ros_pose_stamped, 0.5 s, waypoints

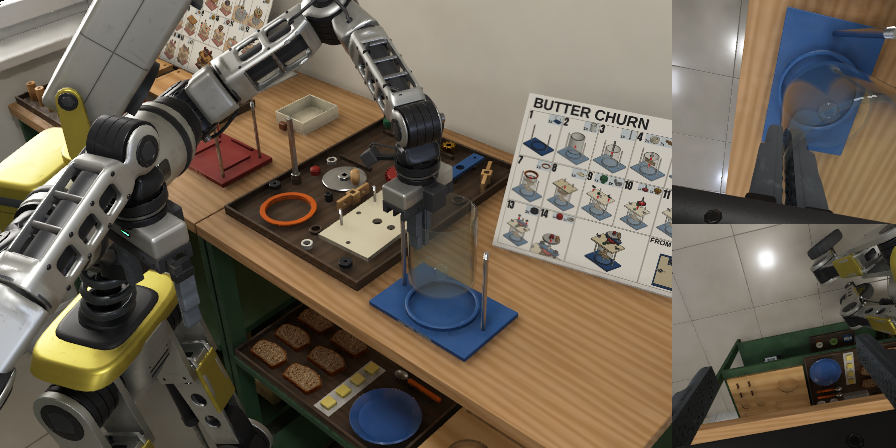R 250 -198 350, 0 0 -100, -91 41 0, 110. L 463 191 195, 1 1 -100, 45 90 1, 5. Base. Camera 756 -806 970, -33 75 -58, 93 35 -7
right_pose: {position: {x: 0.2501, y: -0.1981, z: 0.3495}, orientation: {x: 0.544, y: -0.839, z: 0.001, w: 0.002}}
right_gripper: {position: 0.1100}
left_pose: {position: {x: 0.4633, y: 0.1908, z: 0.1953}, orientation: {x: 0.229, y: 0.973, z: 0.003, w: 0.002}}
left_gripper: {position: 0.0047}
base: {forward: 0.0000, left: 0.0000, turn_left: 0.000}

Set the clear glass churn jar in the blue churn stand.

right_pose: {position: {x: 0.2496, y: -0.1983, z: 0.3495}, orientation: {x: 0.544, y: -0.839, z: 0.001, w: 0.001}}
left_pose: {position: {x: 0.4641, y: 0.1899, z: 0.1646}, orientation: {x: 0.229, y: 0.973, z: 0.009, w: 0.003}}
left_gripper: {position: 0.0000}
